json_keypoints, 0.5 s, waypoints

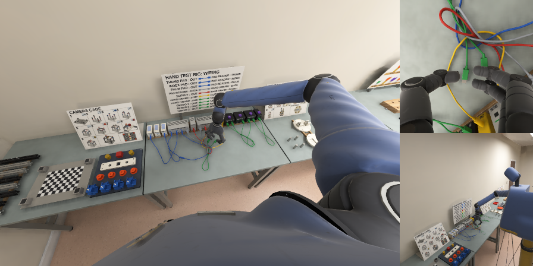R 680 -254 41, 0 0 -100, 80 60 0, 24, tips 0 -24 158, 15 22 160, -15 22 160. Base. Head -12 52. Camera 131 -23 881, 60 -12 -79, -21 -98 0
{"arm": {"points": [680.6, -253.3, 160.8, 662.8, -266.7, 40.9, 697.7, -240.4, 40.7], "thumb": [0.0, -24.2, 158.5], "index": [15.2, 21.9, 160.1], "middle": [-15.2, 22.2, 160.0]}, "base": [0.0, 0.0, 0.000], "head": [-0.208, 0.907]}

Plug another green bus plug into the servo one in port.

{"arm": {"points": [680.1, -256.6, 127.7, 662.4, -269.6, 7.7, 698.2, -244.0, 7.7], "thumb": [0.0, -24.2, 159.1], "index": [15.2, 22.2, 160.2], "middle": [-15.2, 22.1, 159.9]}}
